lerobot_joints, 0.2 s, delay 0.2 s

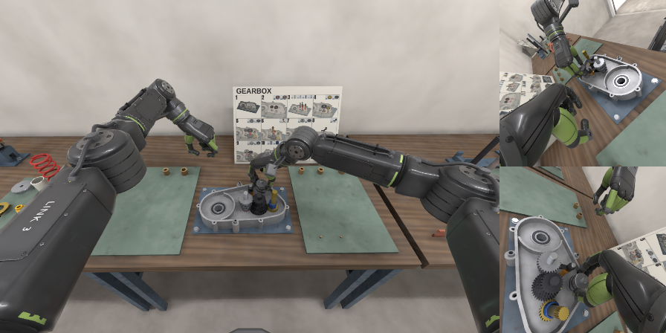R joints 79 31 -86 89 75 -53 10, 542 -39 73, -3 -2 -100, 64 77 -4, 26, tips 15 25 124, 24 66 126, 7 66 125, -10 42 56, -22 41 51. L joints 88 7 -86 8 122 -96 -100, 616 152 126, 0 0 -100, 22 97 0, 13, tips 18 -27 106, 17 -67 108, 7 -44 74, -10 -40 66, -22 -39 60. Torso joints 352. Base. Head 0 43. Camera 108 0 558, 73 0 -69, 0 -100 0
{"right_j1.pos": 78.9, "right_j2.pos": 30.6, "right_j3.pos": -86.5, "right_j4.pos": 89.0, "right_j5.pos": 75.2, "right_j6.pos": -53.0, "right_j7.pos": 9.9, "right_grip.pos": 27, "right_thumb_x.pos": 15.2, "right_thumb_y.pos": 25.0, "right_thumb_z.pos": 124.3, "right_index_x.pos": 24.0, "right_index_y.pos": 66.5, "right_index_z.pos": 125.6, "right_middle_x.pos": 6.7, "right_middle_y.pos": 65.9, "right_middle_z.pos": 125.2, "right_ring_x.pos": -10.4, "right_ring_y.pos": 42.4, "right_ring_z.pos": 56.1, "right_little_x.pos": -21.6, "right_little_y.pos": 41.5, "right_little_z.pos": 51.3, "left_j1.pos": 88.0, "left_j2.pos": 6.7, "left_j3.pos": -86.0, "left_j4.pos": 7.8, "left_j5.pos": 122.3, "left_j6.pos": -95.8, "left_j7.pos": -100.4, "left_grip.pos": 14, "left_thumb_x.pos": 17.6, "left_thumb_y.pos": -27.2, "left_thumb_z.pos": 106.1, "left_index_x.pos": 17.3, "left_index_y.pos": -66.7, "left_index_z.pos": 107.7, "left_middle_x.pos": 6.6, "left_middle_y.pos": -43.6, "left_middle_z.pos": 73.8, "left_ring_x.pos": -9.6, "left_ring_y.pos": -40.4, "left_ring_z.pos": 65.6, "left_little_x.pos": -21.6, "left_little_y.pos": -39.1, "left_little_z.pos": 59.5, "t1.pos": 352.1, "forward.pos": 0.0, "left.pos": 0.0, "turn_left.pos": 0.0, "pan.pos": 0.0, "tilt.pos": 43.0}

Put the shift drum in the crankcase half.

{"right_j1.pos": 78.7, "right_j2.pos": 30.5, "right_j3.pos": -86.5, "right_j4.pos": 89.0, "right_j5.pos": 75.0, "right_j6.pos": -52.9, "right_j7.pos": 10.0, "right_grip.pos": 12, "right_thumb_x.pos": 17.7, "right_thumb_y.pos": 46.0, "right_thumb_z.pos": 118.4, "right_index_x.pos": 21.6, "right_index_y.pos": 51.6, "right_index_z.pos": 120.7, "right_middle_x.pos": 6.5, "right_middle_y.pos": 58.7, "right_middle_z.pos": 122.7, "right_ring_x.pos": -10.7, "right_ring_y.pos": 42.7, "right_ring_z.pos": 55.7, "right_little_x.pos": -20.9, "right_little_y.pos": 41.4, "right_little_z.pos": 51.3, "left_j1.pos": 88.0, "left_j2.pos": 6.8, "left_j3.pos": -86.0, "left_j4.pos": 8.1, "left_j5.pos": 122.3, "left_j6.pos": -95.7, "left_j7.pos": -100.3, "left_grip.pos": 14, "left_thumb_x.pos": 17.1, "left_thumb_y.pos": -26.8, "left_thumb_z.pos": 106.5, "left_index_x.pos": 17.6, "left_index_y.pos": -67.0, "left_index_z.pos": 107.1, "left_middle_x.pos": 6.6, "left_middle_y.pos": -43.7, "left_middle_z.pos": 73.4, "left_ring_x.pos": -9.7, "left_ring_y.pos": -40.4, "left_ring_z.pos": 65.4, "left_little_x.pos": -21.5, "left_little_y.pos": -39.1, "left_little_z.pos": 59.3, "t1.pos": 352.2, "forward.pos": -0.2, "left.pos": -0.2, "turn_left.pos": 0.0, "pan.pos": 0.1, "tilt.pos": 43.0}
